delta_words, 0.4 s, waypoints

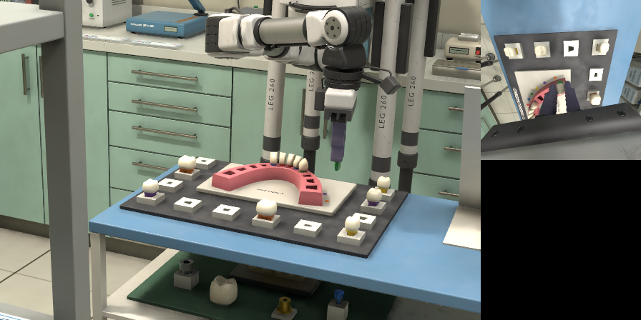R 186 432 1347, 0 100 -1, -21 -1 -98, 16. Camera 554, 1 32 95, 100 -3 0

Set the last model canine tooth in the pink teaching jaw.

R left 112 down 5 away 127 tipaway 1 ccw 28 close 6
